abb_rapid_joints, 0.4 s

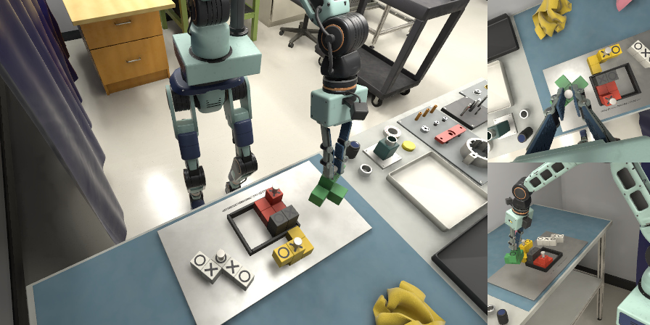R joints -5 29 11 96 -13 36 18, 625 120 1050, 34 3 -94, 8 -100 0, 17. Torso joints 410. Camera 929 -238 1546, -59 26 -77, 35 94 4
MoveAbsJ [-4.7,29.1,10.5,95.8,-13.4,36.0,17.7], vmax, fine, tool0;
g_MoveTo 17.2;
Set_torso [409.6];

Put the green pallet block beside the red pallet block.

MoveAbsJ [-0.1,22.3,6.9,99.6,-11.1,38.4,20.0], vmax, fine, tool0;
g_MoveTo 1.3;
